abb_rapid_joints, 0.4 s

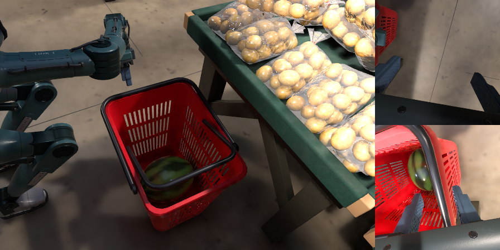R joints 85 11 -104 78 81 -95 72, 478 -88 523, -2 -37 -93, 5 93 -37, 46. L joints 121 40 -93 93 115 -105 56, 441 182 839, 0 0 -100, 0 100 0, 110. Torso joints 59. Camera 222 -820 1271, 38 47 -79, 86 -50 11
T_ROB_R: MoveAbsJ [84.7,11.0,-104.5,77.9,81.2,-94.5,71.6], vmax, fine, tool0;
T_ROB_R: g_MoveTo 45.8;
T_ROB_L: MoveAbsJ [121.0,39.7,-93.3,93.4,115.2,-104.8,56.4], vmax, fine, tool0;
T_ROB_L: g_MoveTo 110.0;
Set_torso [59.0];

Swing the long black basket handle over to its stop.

T_ROB_R: MoveAbsJ [83.2,12.0,-106.6,77.9,80.0,-91.8,71.3], vmax, fine, tool0;
T_ROB_R: g_MoveTo 41.8;
T_ROB_L: MoveAbsJ [121.1,39.7,-93.3,93.3,115.3,-104.8,56.3], vmax, fine, tool0;
